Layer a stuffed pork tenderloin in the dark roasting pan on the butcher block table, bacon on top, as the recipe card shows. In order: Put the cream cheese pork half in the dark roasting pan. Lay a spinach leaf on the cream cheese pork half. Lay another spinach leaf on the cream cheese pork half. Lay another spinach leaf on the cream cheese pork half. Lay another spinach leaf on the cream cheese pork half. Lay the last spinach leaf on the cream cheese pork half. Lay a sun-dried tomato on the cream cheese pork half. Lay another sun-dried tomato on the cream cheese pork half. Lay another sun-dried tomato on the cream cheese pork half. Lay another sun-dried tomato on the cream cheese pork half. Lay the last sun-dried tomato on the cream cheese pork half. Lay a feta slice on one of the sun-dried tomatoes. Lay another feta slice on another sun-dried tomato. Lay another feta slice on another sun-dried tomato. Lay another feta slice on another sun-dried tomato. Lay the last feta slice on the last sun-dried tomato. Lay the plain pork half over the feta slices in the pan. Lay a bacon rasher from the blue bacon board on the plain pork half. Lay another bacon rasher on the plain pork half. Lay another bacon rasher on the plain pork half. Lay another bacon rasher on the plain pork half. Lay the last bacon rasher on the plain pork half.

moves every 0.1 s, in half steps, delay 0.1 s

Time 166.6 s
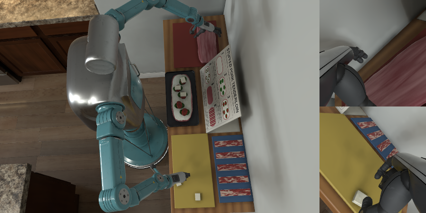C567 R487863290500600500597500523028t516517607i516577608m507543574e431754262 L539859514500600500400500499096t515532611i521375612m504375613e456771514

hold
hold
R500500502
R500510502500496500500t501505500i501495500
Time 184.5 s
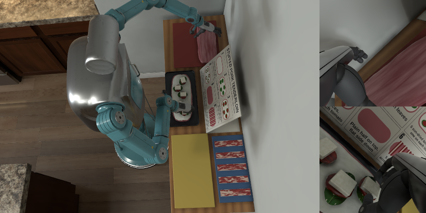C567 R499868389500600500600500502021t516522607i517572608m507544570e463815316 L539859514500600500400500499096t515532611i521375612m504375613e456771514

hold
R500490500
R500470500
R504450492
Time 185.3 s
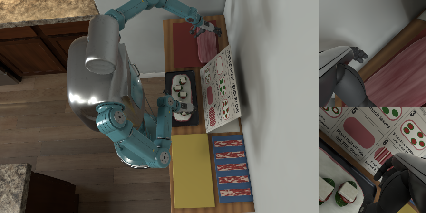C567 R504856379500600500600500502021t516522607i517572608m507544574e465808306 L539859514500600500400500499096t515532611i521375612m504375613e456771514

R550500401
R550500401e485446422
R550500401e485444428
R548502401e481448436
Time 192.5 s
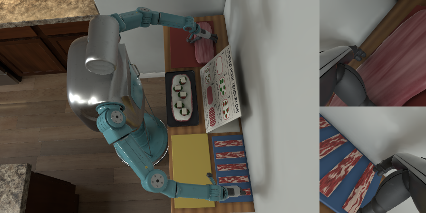C567 R552863276500600500600500504096t515487623i521606624m504606625e464783281 L534873513501600505400501500096t515536607i521372608m504370608e444798509

L500492498490502492500
hold
hold
L500500500
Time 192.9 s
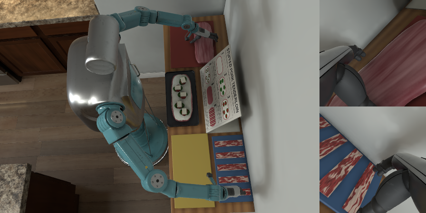C567 R552863276500600500600500504096t515487623i521606624m504606625e464783281 L534872513504600501400504501096t515536607i521371607m504370608e442798510

Lt500497503i501502503m500503503
Lt500491507i501508507m500508507
Lt500488510i500512510m500512510
Lt500490507i500513509m500512509
Lt500493504i500513508m500513508
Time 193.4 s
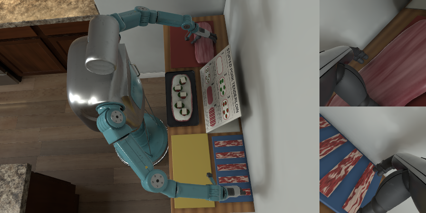C567 R552863276500600499600500504096t515487623i521606624m504606625e464783281 L534872513504600501400504501096t515525616i521382617m504381618e442798510

Lt500495502i500505503m500506503
Lt500496502i500504503m500505503
Lt500496502i500503502m500503502
Lt500495503
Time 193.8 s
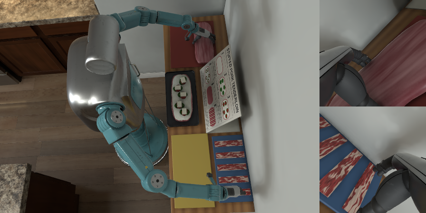C567 R552863276500600499600500504096t515487623i521606624m504606625e464783281 L534872513504600501400504501096t515519619i521389622m504389623e442798510

Lt500501499i500504501
Lt500499499i500504501m500502500
hold
Lt500496502i500505503m500504502
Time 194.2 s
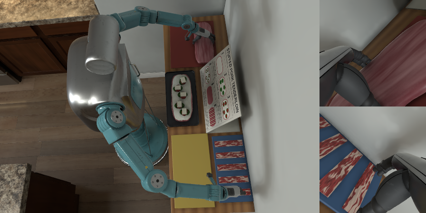C567 R552863276500600499600500504096t515487623i521606624m504606625e464783281 L534872513504600501400504501096t515519618i521392622m504391623e442798510

Lt500497502
Lm500503501
Lt500496501i500506502m500504501
L496504500
L482502500
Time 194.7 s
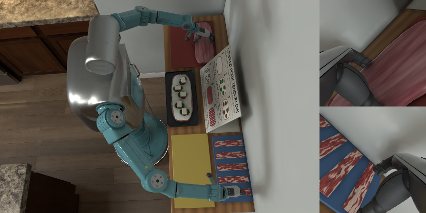C567 R552863276500600500600500504096t515487623i521606624m504606625e464783281 L535872513505600501400505501096t515517620i521393624m504392625e442797510

L466504499m500504501
L450504499500498500500
L436504499
L422504499
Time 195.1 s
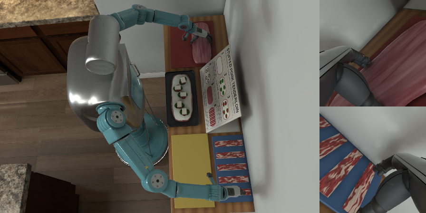C567 R552863276500600500600500504096t515487623i521606624m504606625e464783281 L527872513505600501400505500096t515516620i521393624m504392625e433797515

L414504497498498502500
L412504497
L414504497
L412504499500498500500
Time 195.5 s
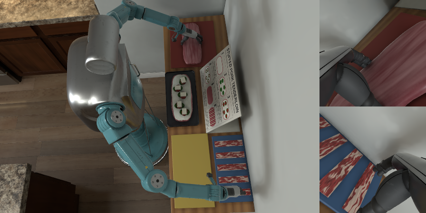C567 R552863276500600500600500504096t515487623i521606624m504606625e464783281 L510872512505600500400505499096t515516620i521393624m504392625e418792522

L412504499
L412504499
L414504497
L422504497
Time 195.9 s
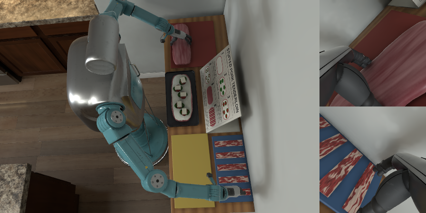C567 R552863276500600500600500504096t515487623i521606624m504606625e464783281 L492872512505600501400505498096t515516620i521393624m504392625e404786526

L432502497
L446502499
L460502499
L476504500t499497501
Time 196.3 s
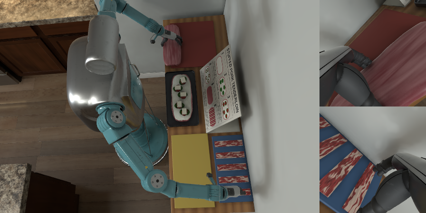C567 R552863276500600500600500504096t515487623i521606624m504606625e464783281 L480872512506600501400506498096t515516620i521394624m504393625e397781527

hold
hold
L492506500
L486506500500500502500t501499500i499503501m500502500
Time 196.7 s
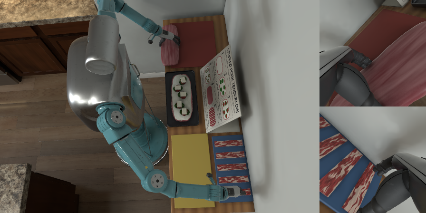C567 R552863276500600500600500504096t515487623i521606624m504606625e464783281 L478872512506600501400506498096t514516620i521394624m504393625e396780527

hold
hold
Lt501498501i500505502m500504501
hold
Li500504502m500503501
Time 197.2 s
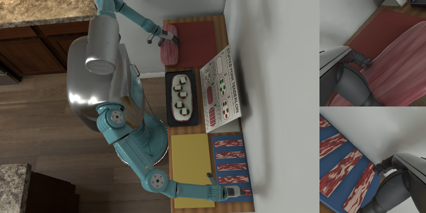C567 R552863276500600500600500504096t515487623i521606624m504606625e464783281 L477871512506600501400506499096t515515620i521394624m504393625e396780527

Lt500499500i500501500m500501500
Lt500501499i500499499m500499499
Lt500502499i500498499m500498499
Lt500503499i500498499m500498499
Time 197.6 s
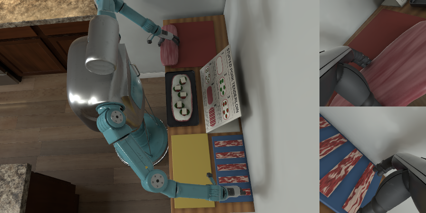C567 R552863276500600500600500504096t515487623i521606624m504606625e464783281 L477872512505600501400505499096t515517619i521391623m504391624e395780527

Lt500503499i500498499m500498499
Lt504506497i500494496m500494496
Lt501505498i500492494m500492494
Lt498502498i500492494m500493494
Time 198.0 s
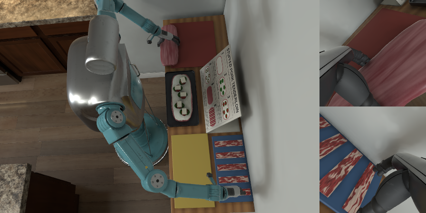C567 R552863276500600500600500504096t515487623i521606624m504606625e464783281 L476872512505600501400505498096t517522618i521387620m504386621e395780527

Lt498500500i500496497m500497498
L500502500t499500500i500500501m500500501
L502510498506502490500
L504520496510504478500m500501501
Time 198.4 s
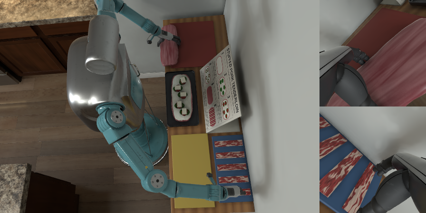C567 R552863276500600499600500504096t515487623i521606624m504606625e464783281 L477873512506600501400506499096t515523617i521382617m504381618e395780527

L504522498508502472500
L500520500502500472500i500501500
L498512500500500482500
L500506500
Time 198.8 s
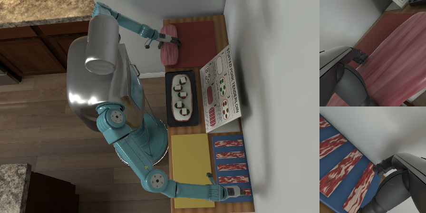C567 R552863276500600500600500504096t515487623i521606624m504606625e464783281 L477877511524597505403524501096t515524617i521383618m504382619e384795516

hold
hold
L502500500500500498500i500506504m500505505
Lt501500500i500514505m500513503
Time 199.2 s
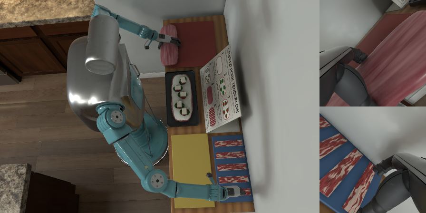C567 R552863276500600499600500504096t515487623i521606624m504606625e464783281 L477877511525597505403525501096t515523617i521384618m504383620e383795515

Li501514505m500515503
L500502500i502515504m500515502
Li503515504m499515502
Li503515504m499515501
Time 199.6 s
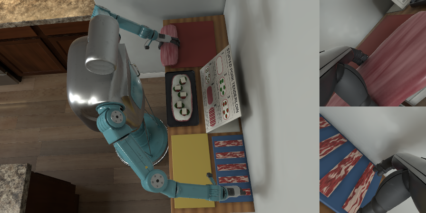C567 R552863276500600500600500504096t515487623i521606624m504606625e464783281 L478876511526596505404526501096t516525616i523391621m504393622e383796515

Lm499515501
Lm499515501
Li501514503
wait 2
L496504500500500500500
L494500500500500498500
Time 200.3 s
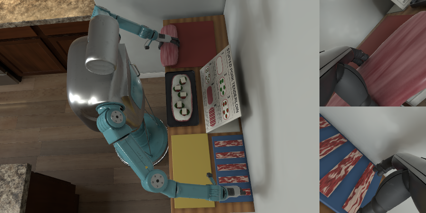C567 R552863276500600500600500504096t515487623i521606624m504606625e464783281 L478876511527596505404527501096t517525616i525392621m503395622e383796514

L494496500500500496500
L498492500
L500484500500500498500
L502478500
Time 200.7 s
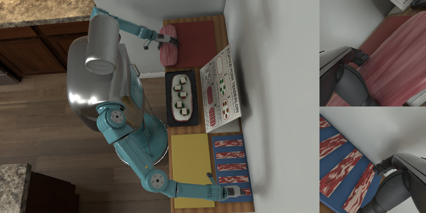C567 R552863276500600499600500504096t515487623i521606624m504606625e464783281 L477875512529595505404529501096t518525616i525393622m504396623e381797513

L502474500500500502500
L500468500500500504500
L500476500
hold
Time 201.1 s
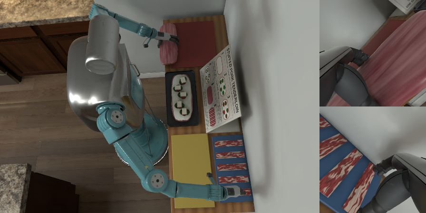C567 R552863276500600499600500504096t515487623i521606624m504606625e464783281 L477871512528596505404528501096t518525616i525393622m503397623e381792516

L500496498
hold
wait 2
L512488492500500506500
L528480482500500510500
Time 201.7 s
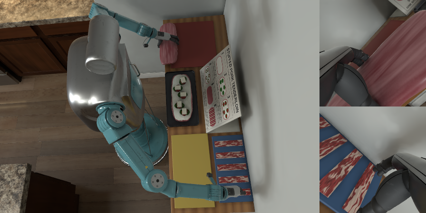C567 R552863276500600499600500504096t515487623i521606624m504606625e464783281 L477871511527596505404527501096t518525616i525393622m503397623e382791517

L542470475500500514500
L547468467500500518500
L547464453502500516500
L541466437502500514500
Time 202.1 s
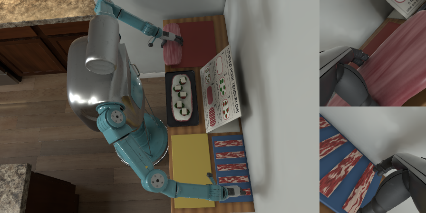C567 R552863276500600499600500504096t515487623i521606624m504606625e464783281 L486866505517598505401517501096t519525616i525393622m503397623e395787524

L527470420500500510500
L513476412500500506500
L507480408500498504500e518552470
L509482406e523556462
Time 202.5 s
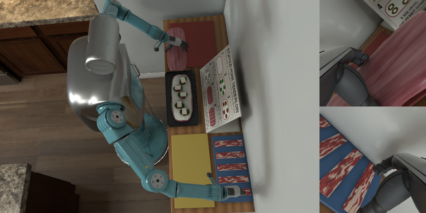C567 R552863276500600499600500504096t515487623i521606624m504606625e464783281 L491861488510599506401510500096t519525616i525393622m503397623e401796519

L509484406498500502500e523560456
L505490406e523562448
L505494406e525560444
L505494406e527558438
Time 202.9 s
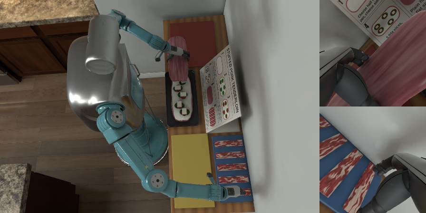C567 R552863276500600499600500504096t515487623i521606624m504606625e464783281 L492859469509599505400509499096t519525616i525393622m503397623e406810508

L505496406e527554434
L503498406e527550430
L505498408e527544428
L505498408e527540426
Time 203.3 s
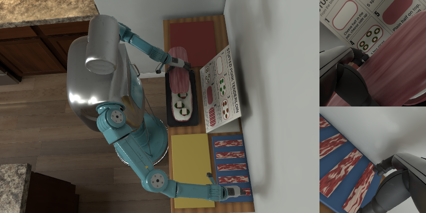C567 R552863276500600499600500504096t515487623i521606624m504606625e464783281 L493859449509599505400509499096t519525616i525393622m503397623e411820494

L505496406e529534424
L505498406e529528422
L507496410e527522424
L505498416e525516430
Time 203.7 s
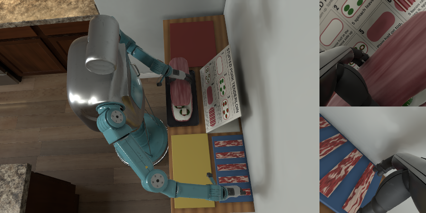C567 R552863276500600499600500504096t515487623i521606624m504606625e464783281 L495859429509599506400509499096t519525616i525393622m503397623e417827477

L505504428e519510442
L503514446e511506456
L500522468e502504474
L498526484e498502490
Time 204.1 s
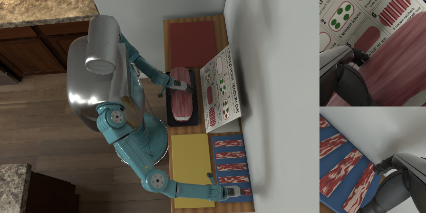C567 R552863276500600499600500504096t515487623i521606624m504606625e464783281 L496862415509599506400509500096t519525616i525393622m503397623e420828467

L498522496
L500512500
hold
L500498500
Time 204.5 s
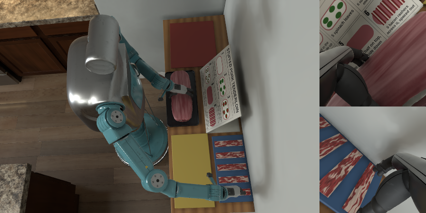C567 R552863276500600499600500504096t515487623i521606624m504606625e464783281 L496866414509599505400509500096t519525616i525393622m503397623e419828467

hold
hold
L500498500
hold
L500500500
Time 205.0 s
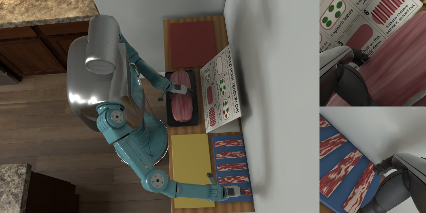C567 R552863276500600499600500504096t515487623i521606624m504606625e464783281 L496867414509599505400509500096t519525616i525393622m503397623e419828467

L498500500
L498500500
hold
L500502500
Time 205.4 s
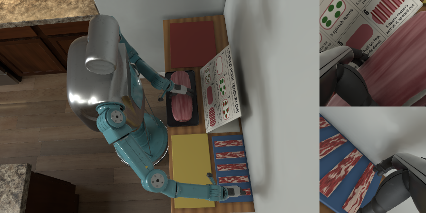C567 R552863276500600499600500504096t515487623i521606624m504606625e464783281 L496867414509599505400509500096t519525616i525393622m503397623e419828467

hold
hold
hold
hold
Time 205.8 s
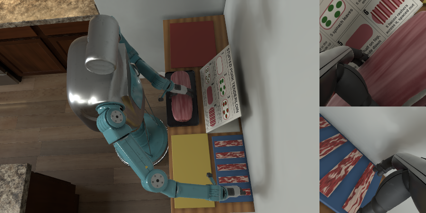C567 R552863276500600499600500504096t515487623i521606624m504606625e464783281 L496867414509599505400509500096t518525616i525393622m503397623e419828467

hold
hold
hold
hold
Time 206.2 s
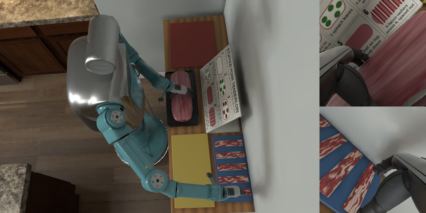C567 R552863276500600499600500504096t515487623i521606624m504606625e465783281 L496867414509599505400509500096t518525616i525393622m503397623e419828467

hold
hold
hold
hold
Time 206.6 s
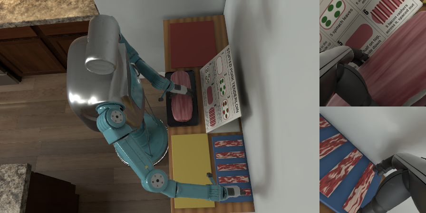C567 R552863276500600499600500504096t515487623i521606624m504606625e465783281 L496867414509599505400509500096t518525616i525393622m503397623e419828467

hold
hold
hold
hold
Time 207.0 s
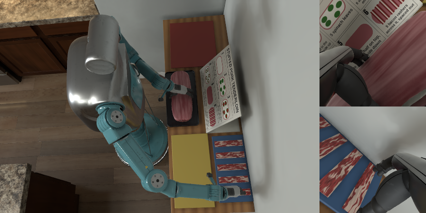C567 R552863276500600499600500504096t515487623i521606624m504606625e464783281 L496867414509599505400509500096t518525616i525393622m503397623e419828467

hold
hold
hold
hold
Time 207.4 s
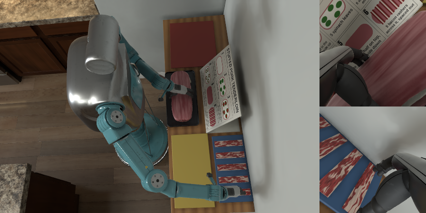C567 R552863276500600499600500504096t515487623i521606624m504606625e464783281 L496867414509599505400509500096t518525616i525393622m503397623e419828467

hold
hold
L500506500i501512503m499511501
Lt499499500i500505501m500505500
Lt500500499i500499500m500500501
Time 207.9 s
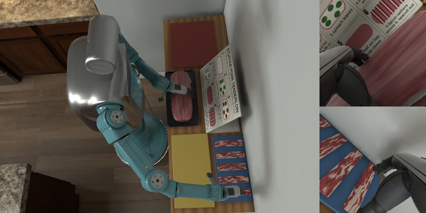C567 R552863276500600499600500504096t515487623i521606624m504606625e464783281 L496867414509599505400509500096t518525616i525393622m503397623e419828467

Lt499501499i500499499m500499500
Lt499502498i500499499m500499500
Lt499503498i500499499m500499500
Lt500505497i500498498m500498500
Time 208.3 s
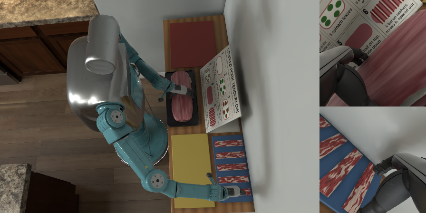C567 R552863276500600499600500504096t515487623i521606624m504606625e465783281 L496867414509599505400509500096t518527614i525389620m503393622e419828467

Lt499506495i499490494m500491497
Lt498504496i497487492m501486494
Lt497503496i497491495m501488493
Li498498500m501494496
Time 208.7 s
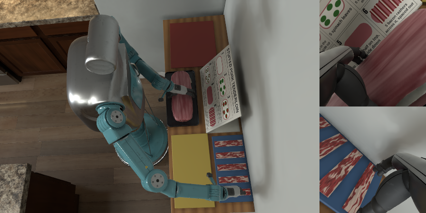C567 R552863276500600500600500504096t515487623i521606624m504606625e464783281 L496868414509599505400509500096t516534609i523378613m504382618e419828467

Lt498500500i499503503
Lt500498502
hold
hold
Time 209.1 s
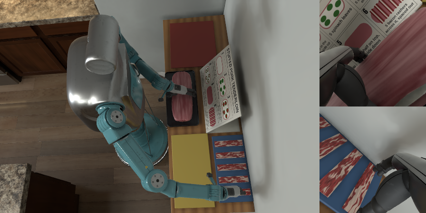C567 R552863276500600499600500504096t515487623i521606624m504606625e464783281 L496868414509599505400509500096t515534609i521380615m504379616e419828467

Lt500499502
Lt500499501
hold
Lt500499501
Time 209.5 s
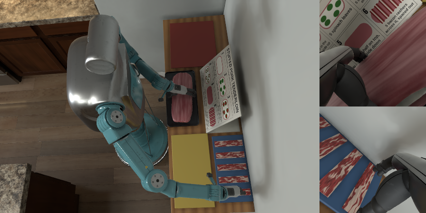C567 R552863276500600499600500504096t515487623i521606624m504606625e464783281 L496868414509599505400509500096t515532610i521380615m504379616e419828467

hold
hold
hold
Lt500499500
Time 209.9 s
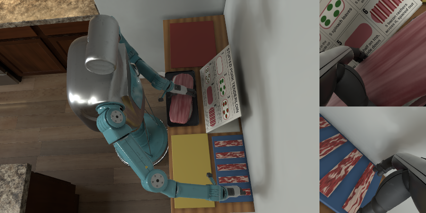C567 R552863276500600499600500504096t515487623i521606624m504606625e464783281 L496868414509599505400509500096t515532611i521380615m504379616e419828467

hold
hold
Li500501500
Lt500495503i500504502m499502501
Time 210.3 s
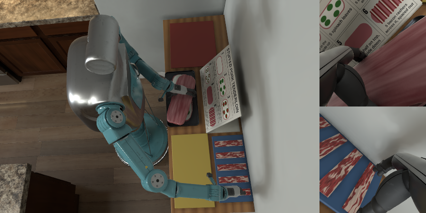C567 R552863276500600499600500504096t515487623i521606624m504606625e464783281 L496868414509599505400509500096t515532611i521380615m505378616e419828467

hold
hold
Lt500498502m500503501
hold
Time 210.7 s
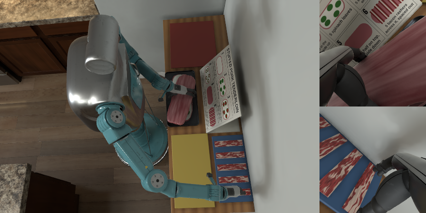C567 R552863276500600499600500504096t515487623i521606624m504606625e464783281 L496867414509599505400509500096t515529612i521383617m504378616e419828467

Li500502501
Lt499498501i500503501m500504501
Lt500495503i500504502m500504502
Lt500494503i500504502m500504502
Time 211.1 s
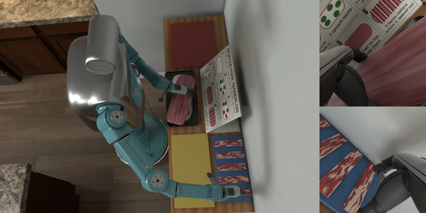C567 R552863276500600499600500504096t515487623i521606624m504606625e465783281 L496868414509599505400509500096t515527615i521385618m504381617e419828467

Lt500496502
Lt500499500i500502501
Lt500501499i500501501m500502501
Lt500502499i500500501
hold
